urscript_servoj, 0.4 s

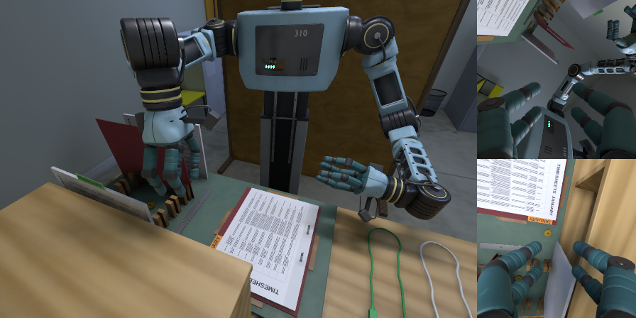R joints 80 25 -61 70 -112 101 -142, 606 -155 255, 15 5 -99, 99 -1 15, 38, tips 19 -26 131, 19 29 131, -19 29 132, -19 -27 131. L joints 9 28 -11 82 -54 95 -54, 401 129 159, -18 -98 12, 64 -2 77, 39, tips 18 28 131, 19 -27 131, -19 -28 131, -19 28 131. Torso joints 746. Base. Camera 889 37 519, -79 -21 -57, -23 97 -5
servoj([1.3879, 0.4344, -1.0561, 1.2173, -1.9523, 1.7550, -2.4709]) # right
rq_move(168) # right
set_thumb([0.019, -0.026, 0.131]) # right
set_index([0.019, 0.029, 0.131]) # right
set_middle([-0.019, 0.029, 0.132]) # right
set_ring([-0.019, -0.027, 0.131]) # right
servoj([0.1577, 0.4953, -0.1990, 1.4253, -0.9393, 1.6528, -0.9449]) # left
rq_move(167) # left
set_thumb([0.018, 0.028, 0.131]) # left
set_index([0.019, -0.027, 0.131]) # left
set_middle([-0.019, -0.028, 0.131]) # left
set_ring([-0.019, 0.028, 0.131]) # left
set_torso([0.746])
set_base([0.000, 0.000, 0.0000])

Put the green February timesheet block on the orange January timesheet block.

servoj([1.4694, 0.5314, -1.0483, 0.9678, -1.9519, 1.8203, -2.6512]) # right
rq_move(212) # right
set_thumb([0.019, -0.016, 0.130]) # right
set_index([0.019, 0.018, 0.130]) # right
set_middle([-0.019, 0.017, 0.131]) # right
set_ring([-0.019, -0.017, 0.130]) # right
servoj([-0.2592, 0.3871, -0.0758, 1.6009, -0.5884, 1.6148, -0.7253]) # left
rq_move(166) # left
set_index([0.019, -0.028, 0.131]) # left
set_base([0.000, 0.000, -0.0002])
